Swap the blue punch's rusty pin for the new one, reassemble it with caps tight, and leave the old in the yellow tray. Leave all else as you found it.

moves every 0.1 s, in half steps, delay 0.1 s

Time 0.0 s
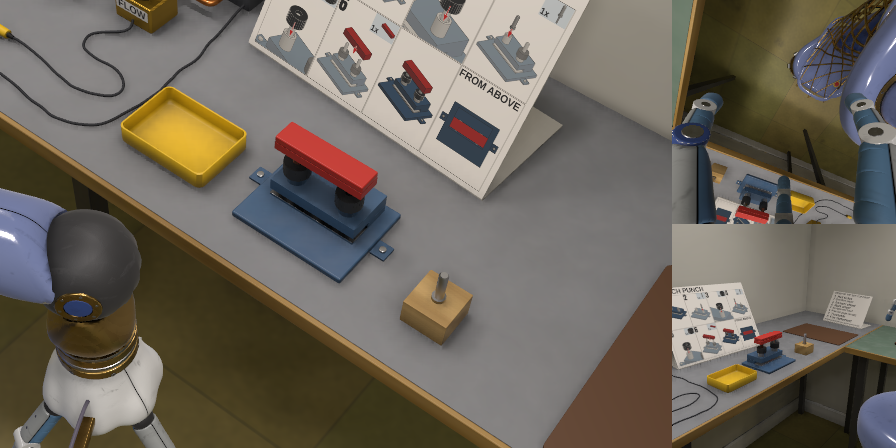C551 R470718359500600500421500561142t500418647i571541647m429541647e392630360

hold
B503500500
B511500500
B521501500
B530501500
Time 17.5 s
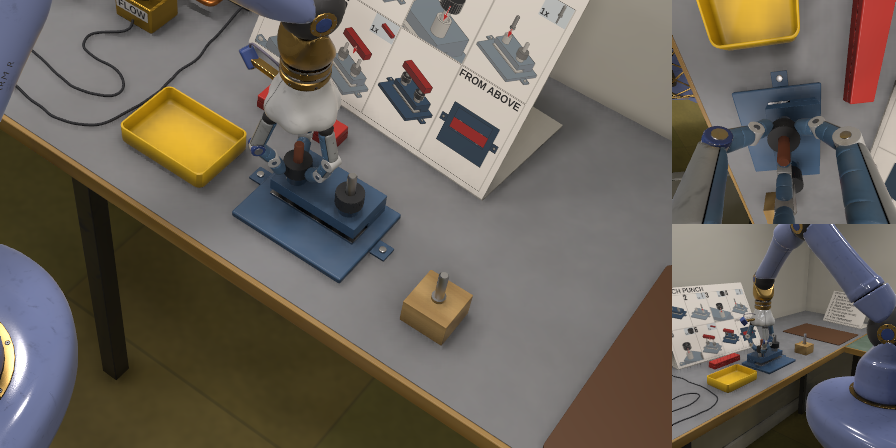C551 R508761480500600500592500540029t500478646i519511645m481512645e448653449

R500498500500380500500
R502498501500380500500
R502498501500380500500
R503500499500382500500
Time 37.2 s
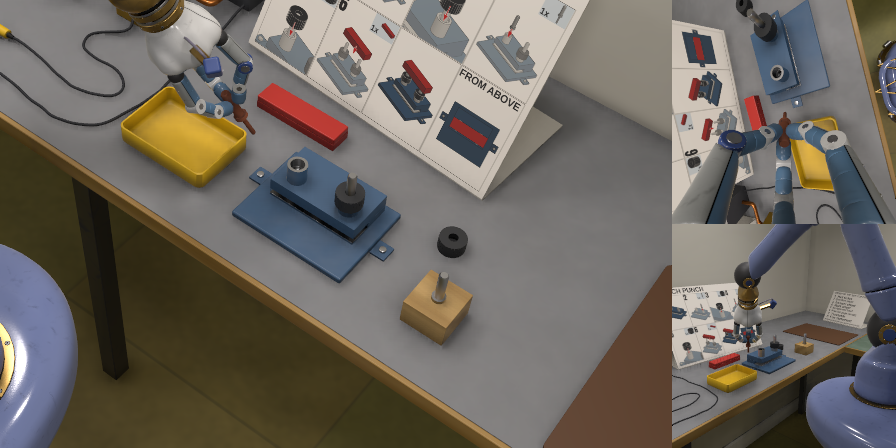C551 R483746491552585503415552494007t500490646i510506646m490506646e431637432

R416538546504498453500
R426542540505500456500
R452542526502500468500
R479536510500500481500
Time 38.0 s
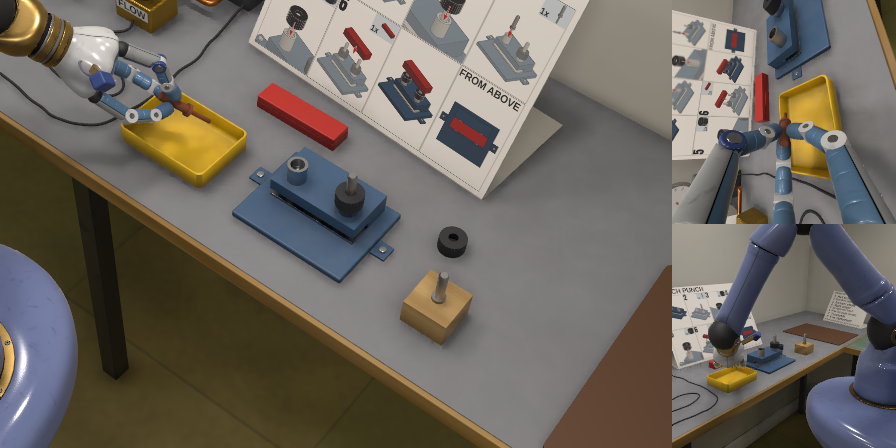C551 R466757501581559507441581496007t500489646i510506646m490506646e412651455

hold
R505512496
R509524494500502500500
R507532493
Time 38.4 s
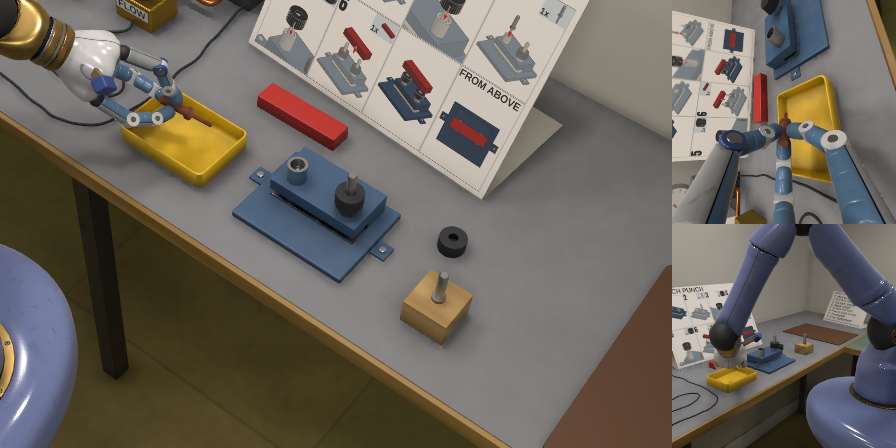C551 R466759501581559506441581496007t500489646i510506646m490506646e412652456

R503534495t500505498i494496497m507496497
R499524497t500502499i498499499m502499499
R500510500t500499500i501500500m499500500
Rt500499500i501501500m499501500
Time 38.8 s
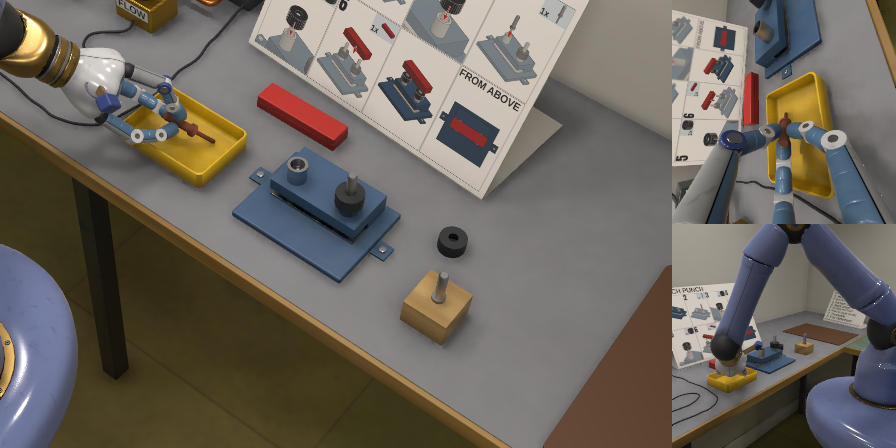C551 R467765500581559506441581496008t500489647i511506646m489506647e411656460

Rt500498500i502501500m499501500
Rt500498500m498501500
Rt500494500i505503500m495503500
Rt500492500i506503500m494503500
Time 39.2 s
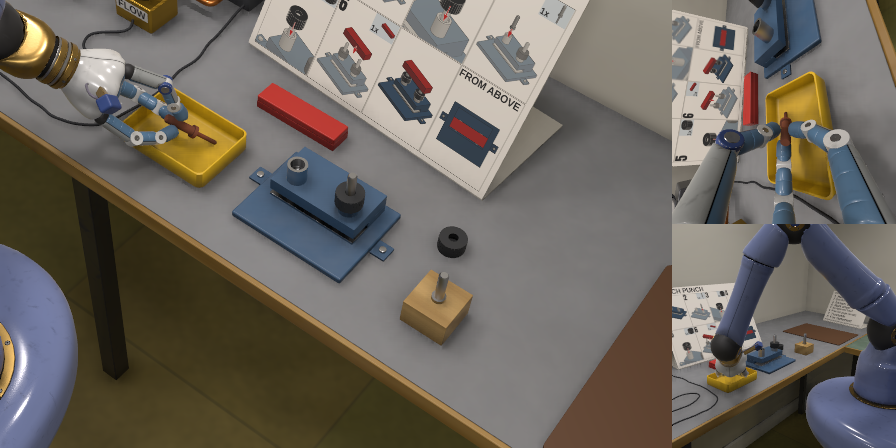C551 R467765500581559506441581496013t500486647i513508646m487507647e411656460

Ri505503500m495503500
hold
Rm499501500
hold
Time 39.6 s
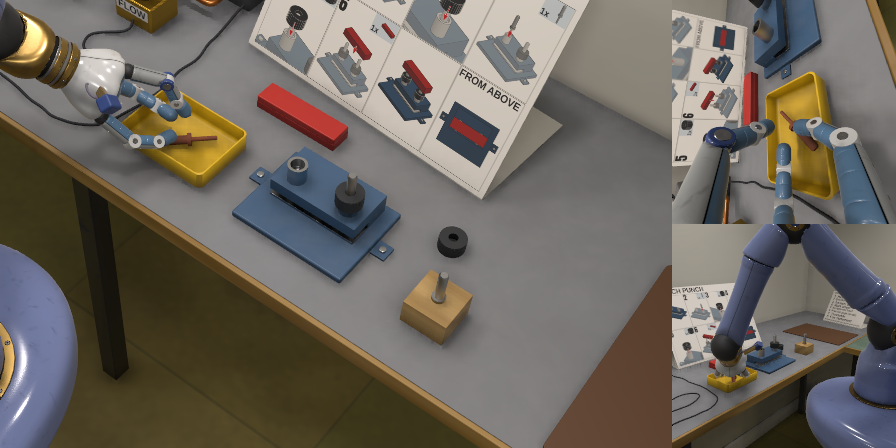C551 R467765500581559506441581496026t500479647i518511646m482510647e412656460

hold
R500482500
R503464495
R522458474501502510500
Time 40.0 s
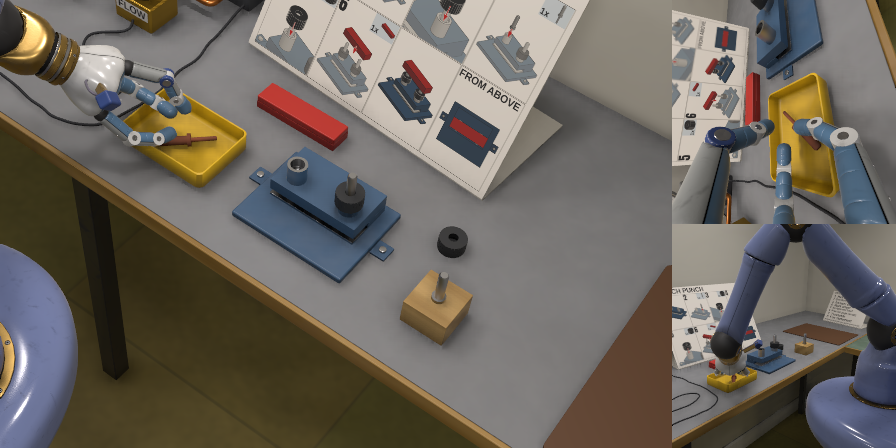C551 R467763500581559506441581496027t500479647i518511647m482511647e412655459

R541464451502504518500
R556472432504504524500
R560478422503504525500
R562482416501504524500
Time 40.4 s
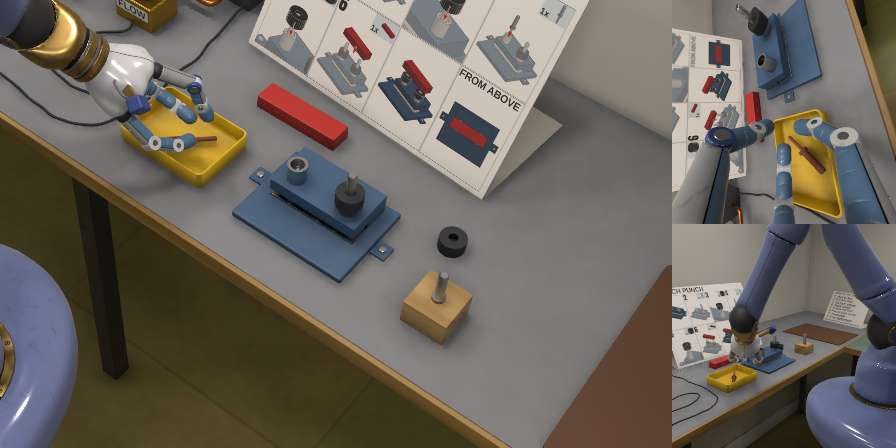C551 R476756488572569506431572499027t500479647i518511647m482511647e418644447

R563484414501504524500
R563484414501504524500
R562482416501504524500
R564484420502506523500
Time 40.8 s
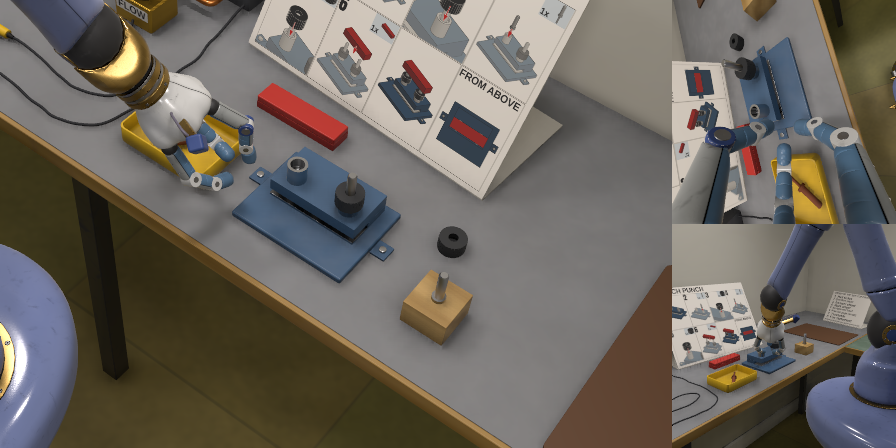C551 R490753470558581504419558501027t500479647i518511647m482511647e427636431

R571488424502506523500t500499500i501500500m499500500
R573488428501504524500
R576486430501504524500
R578486434498504525500
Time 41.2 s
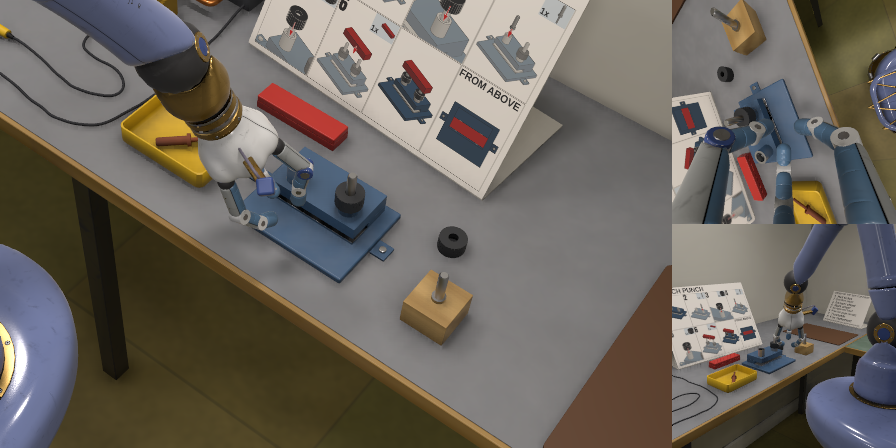C551 R504750454543590504410543505028t500478647i519511647m481511647e434633419

R581490441498504525500
R587492449500504526500
R596492455501506524500
R600490467501506524500
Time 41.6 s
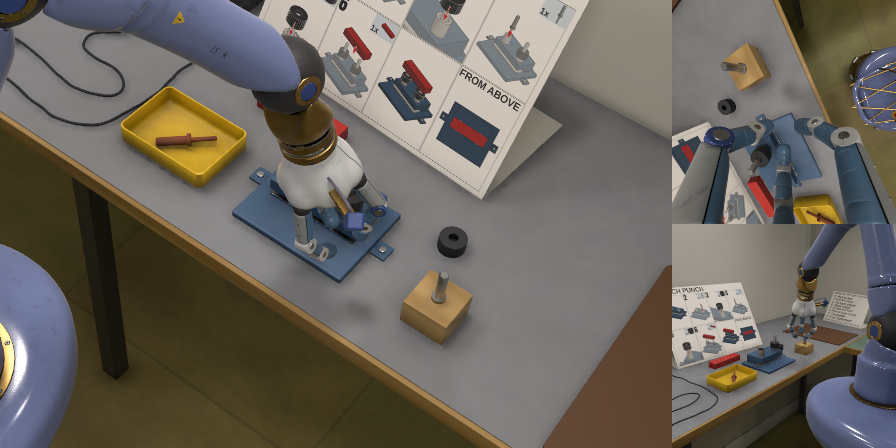C551 R523748442525597502404525509028t500478647i519511647m481511647e447636413

R601490480499504523500
R601496484499504523500
R594504487499506521500
R568516491499504516500
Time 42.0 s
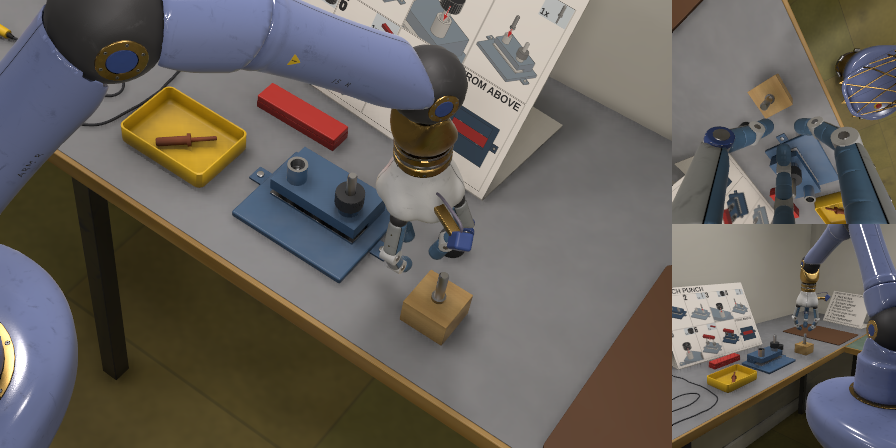C551 R544747438506600501401506512028t500478647i519511647m481511647e468648412

R537526495499502509500
R517522496501502503500
R507510500
R502502501
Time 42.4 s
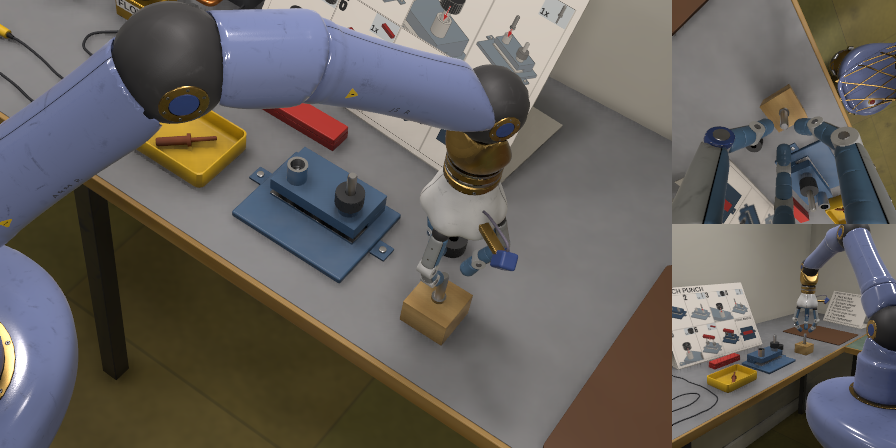C551 R551752436499600501401499514028t500478647i519511647m481511647e479658413

hold
hold
R500512500t500502500i498499500m502499500
R498524499t500504499i496498498m505498498
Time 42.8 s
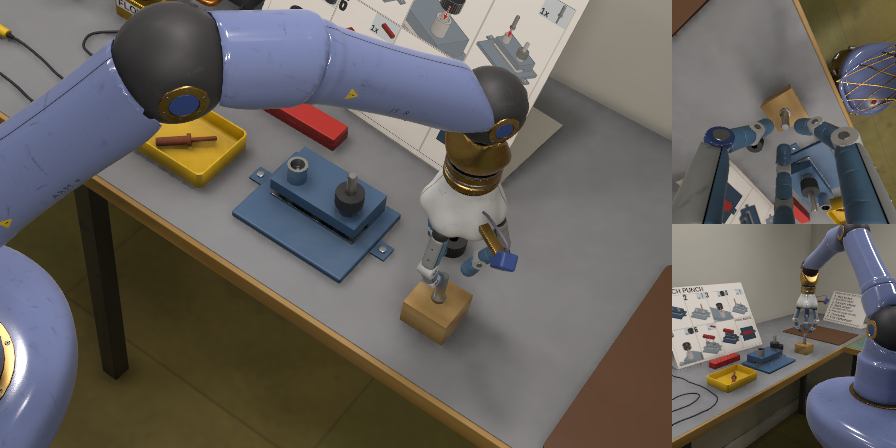C551 R551752437500600501401500514028t500478647i519511647m481511647e479658413

R498530499t500502500i498499500m502499500
R498530499t500502499i498499499m502499499
R499522502t500504498i494497498m506497498
R500512500t500504501i497499501m503498501
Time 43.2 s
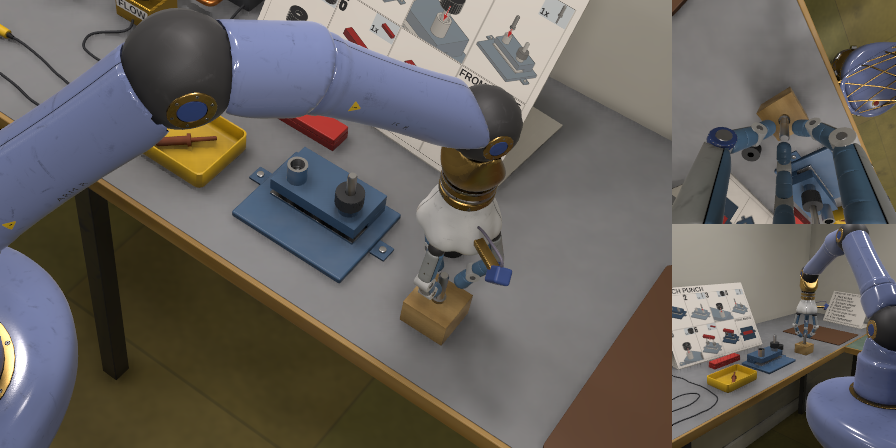C551 R551758436500600500401500514022t500481646i517509646m484509646e481660413

R500504500i498499501
Rt500502501i499499501m502499501
Rt500505500i497498500m504498500
Rt500506500i496498501m505497500
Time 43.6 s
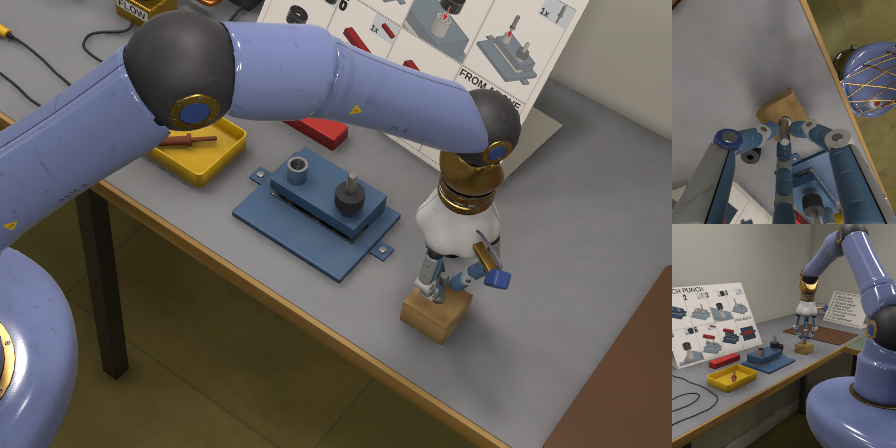C551 R551759437500600501401500514014t500485647i513508646m487507647e481661413

Rt500505500i496498500
Rt500501499i499499499m501499499
Rt500505497i494496496m507496496
Rt500509495i489493493m512493493
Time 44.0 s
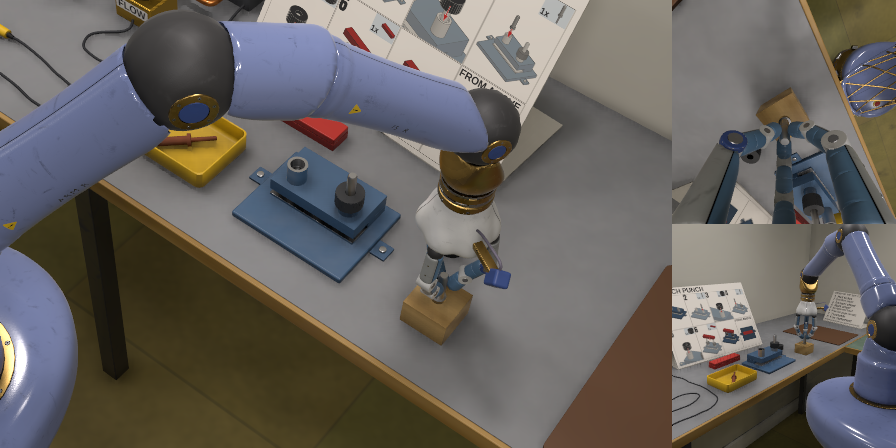C551 R551759437500600501401500514010t500488647i512507647m489506647e481661413

R500496500t500511494i486492491m514492491
R500478500i486493492
R500458500500498500500m512493492
R498436503500496500500e481480504
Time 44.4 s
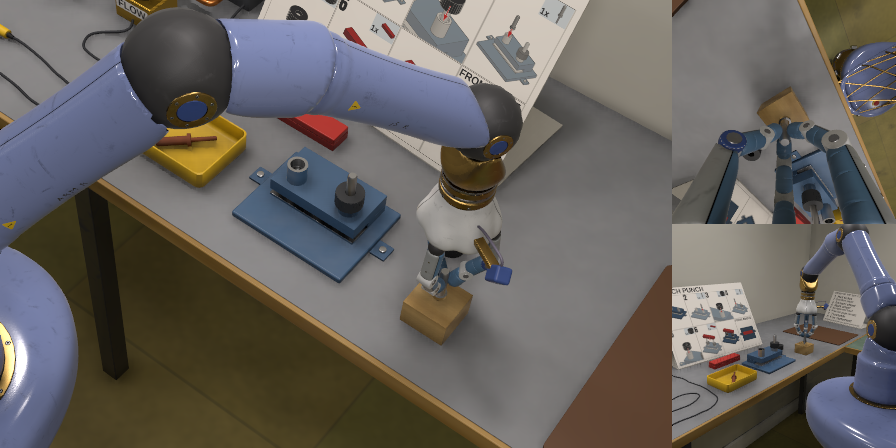C551 R551756437500600501401500514007t500489646i511506646m491505646e481660413

R492424509499494502500e475474505
R475420531499488502500e468468508
R456424553500482500500
R439442568500482500500
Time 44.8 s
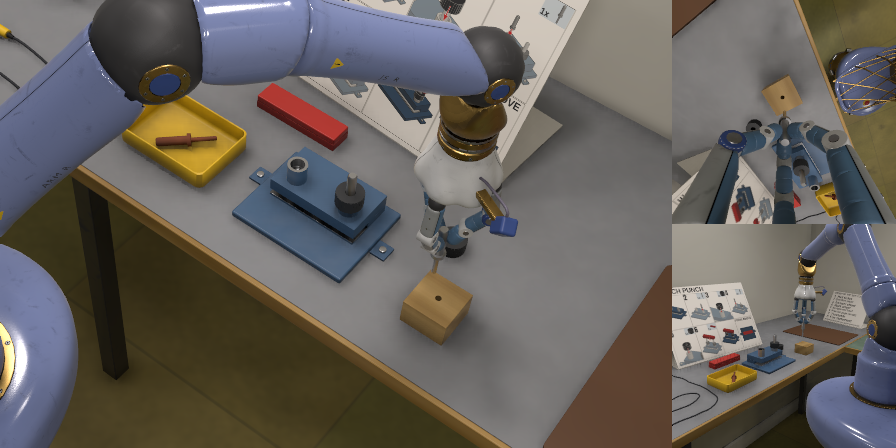C551 R547740441500600500400500507007t500489646i511506646m491505646e475654414

R428460575499482502500
R426476578499482502500
R423484579500484500500
R421490578502484501500
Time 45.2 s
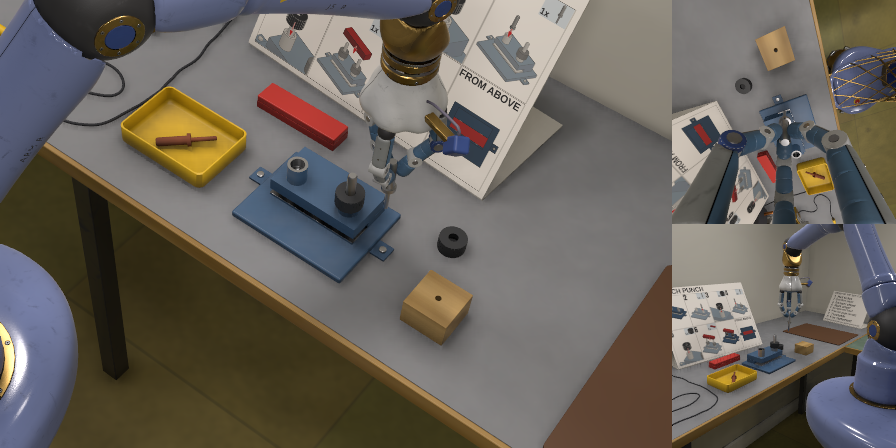C551 R532732457500600500400500494007t500489646i511506646m491505646e465647418

R422496576501482503500
R423510574499482502500
R428524570500482500500
R446542553502482501500
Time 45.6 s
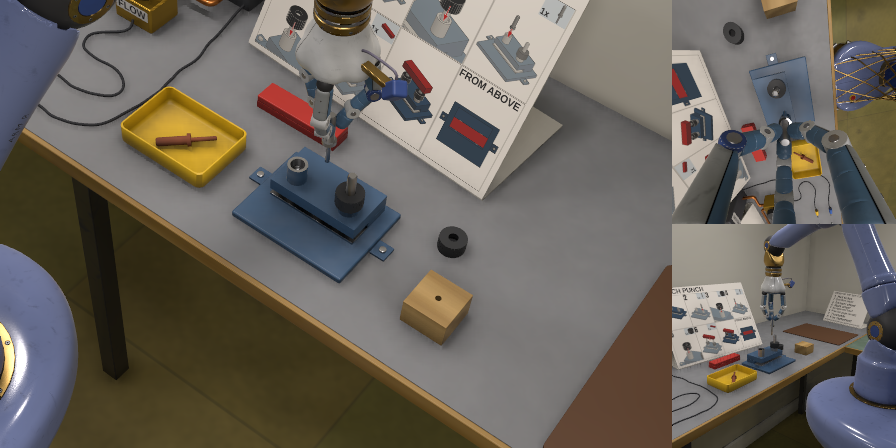C551 R515733474500600500402500481007t500489646i511506646m491505646e458643422

R469554537502486501500i487492492
R489550517500492500500
R497536505
R498518499
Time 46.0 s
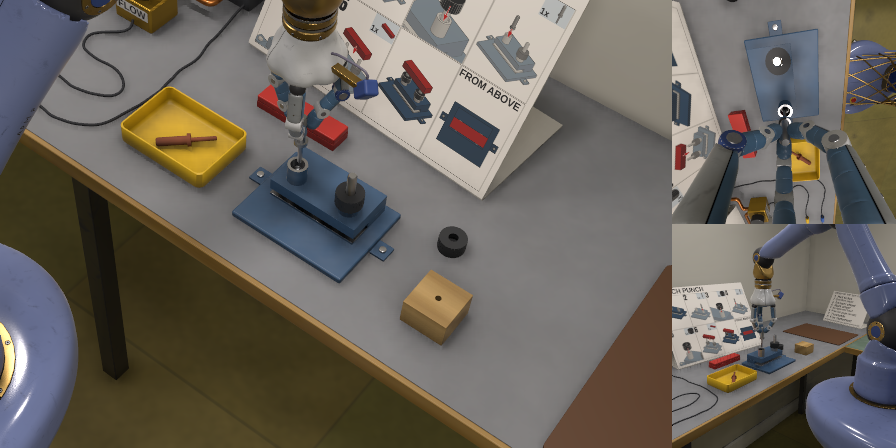C551 R509744480500600500404500472007t500489646i511506646m491505646e458645426

R501504498502500501500
hold
hold
hold
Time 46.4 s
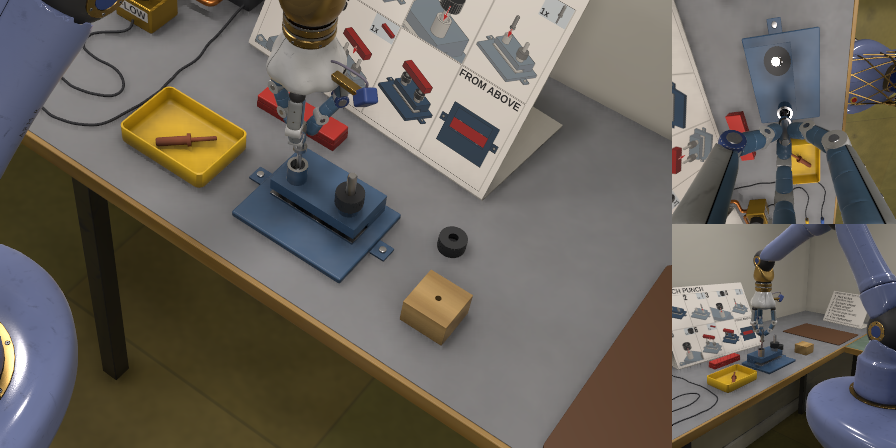C551 R509745480500600500404500472007t500489646i511506646m491505646e459646427

R499502502
R499504502
R499506502
R499508502
R497510501
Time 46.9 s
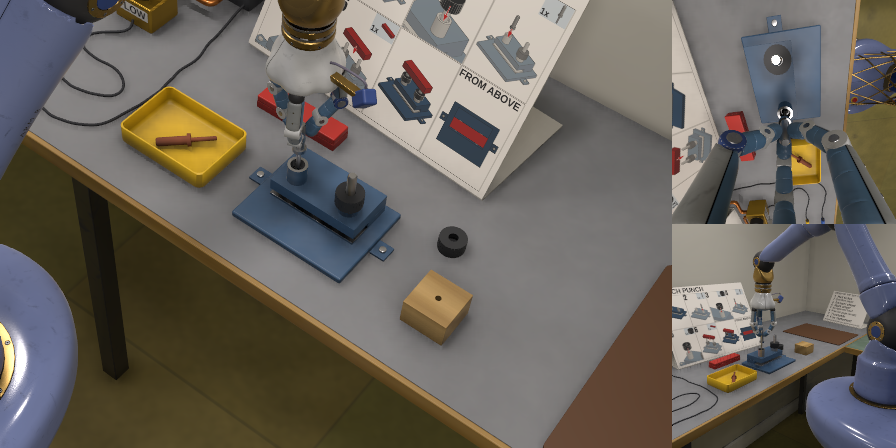C551 R508746480500600500404500472007t500489646i511506646m491505646e459646427

R498510499
R498510499
R500510500
R500510500
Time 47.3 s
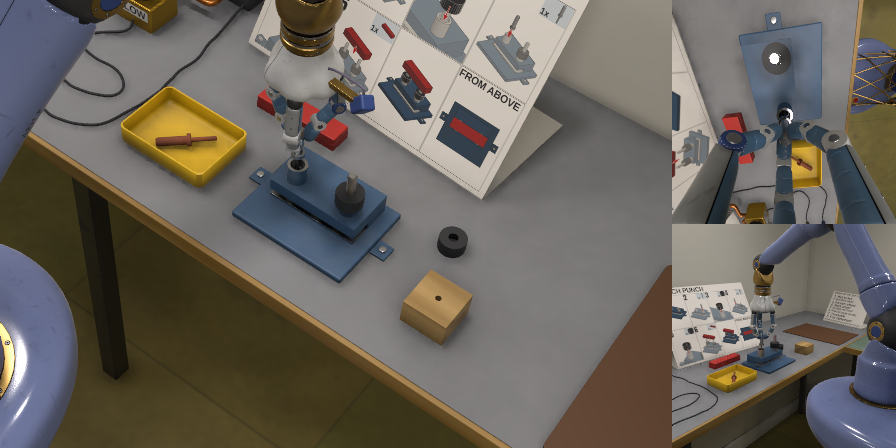C551 R508748481500600500404500472007t500489646i511506646m491505646e460647427

R498508499i487491492m512494493
R498508499
R500508500
R502510501
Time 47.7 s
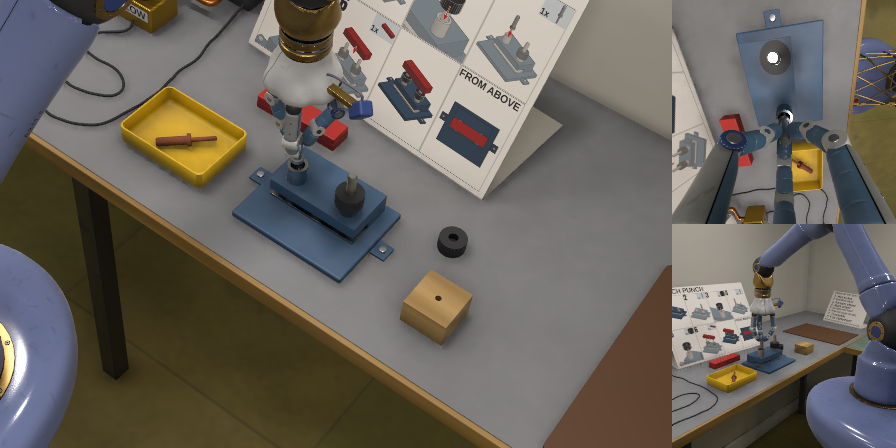C551 R508751480500600500404500472007t500489646i511506646m491506646e460647428

R500510500
R499510502
R500508500
R500510500
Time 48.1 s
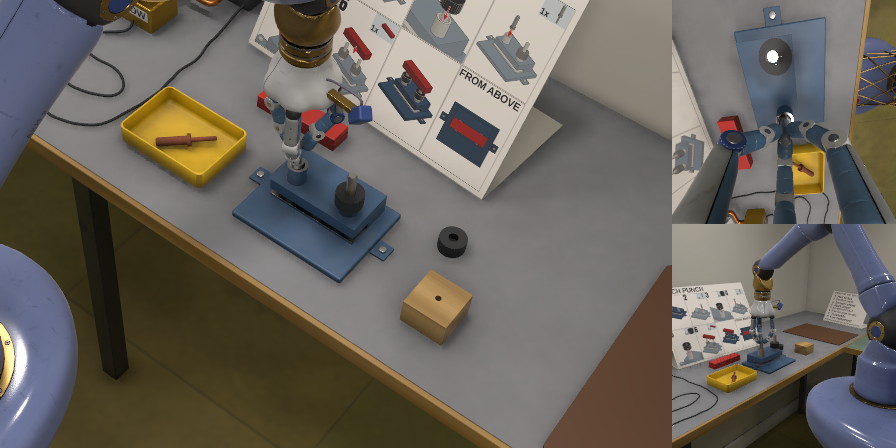C551 R508753481500600500404500472007t500489646i512505646m492506646e461648429

R498514499i486493492m511492493
R500498500
hold
hold
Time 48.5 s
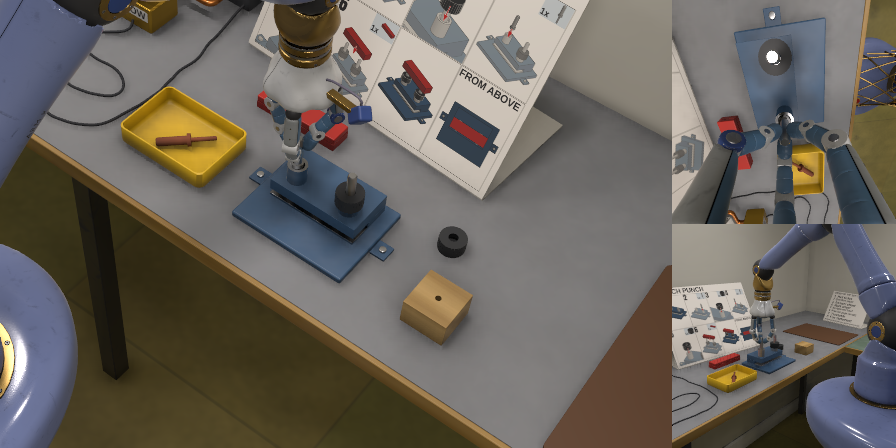C551 R508752481500600500404500472007t500489646i511505646m492506646e461648429

hold
hold
hold
R502502504
R503502507t501510495i486494492m510492493
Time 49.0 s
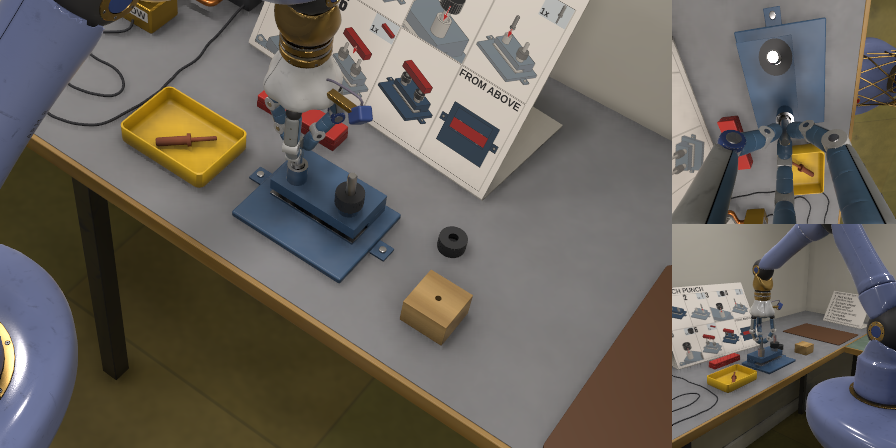C551 R508753481500600500404500472007t500489646i511505646m492506646e461648429

R497504501
R490506493
R497506493
R506506494
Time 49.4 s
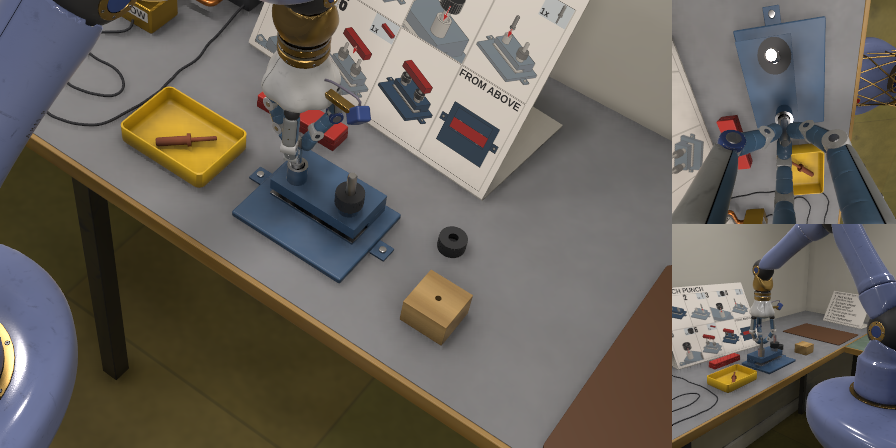C551 R507753481500600501404500472006t500489646i511506645m491505646e461648429

R507510497
R499512502
hold
hold
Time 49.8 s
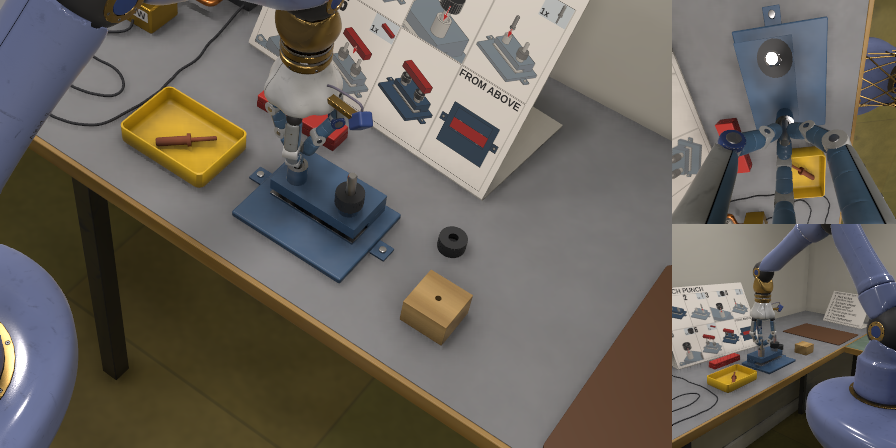C551 R508755480500600500404500472007t500489646i511506645m491505646e462649429

hold
R500498500t501507497i489495495m508494496
R500496500t500502499i496498499m503498499
R500496500t500499500i501500500m499500500
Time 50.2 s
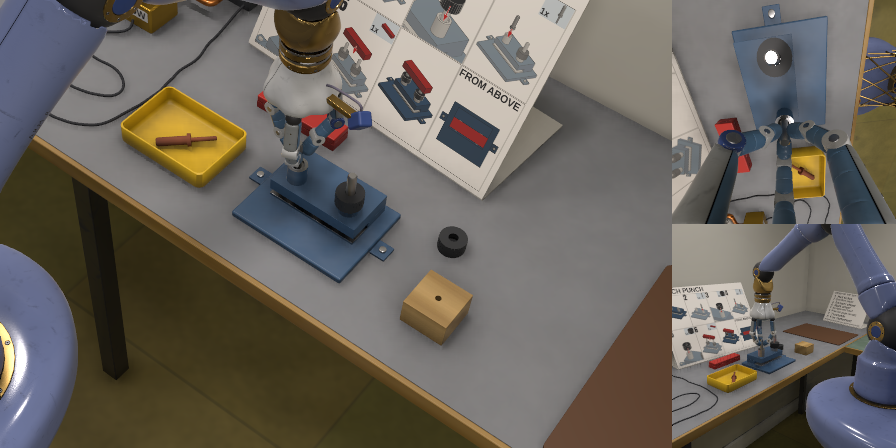C551 R508754480500600500404500472007t500489646i511506646m491506646e462649429

R500492500t500499500i501500500m499501500
R499474502t500499499i501501499m499501499
R504458500500502500500t500501499i499500499m501500499
R534456488500508500500t500498499i501501499m498501499
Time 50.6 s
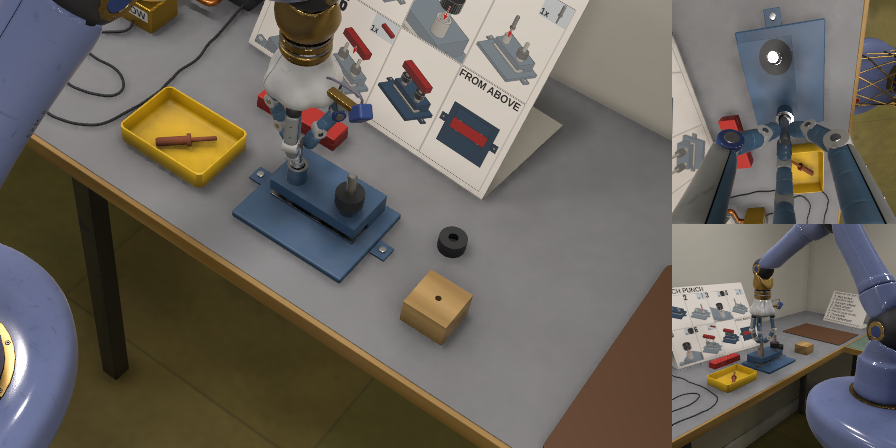C551 R508750481500600500404500472011t500487646i513507646m489507646e461648428

R566464476500512500500t500497500i502501500m497501500
R587486468500514500500t500491501i508505501m491505501
R595506466500514500500t500496501i504503501m496502501
R598516466500512500500t500492501i507505501m493504501
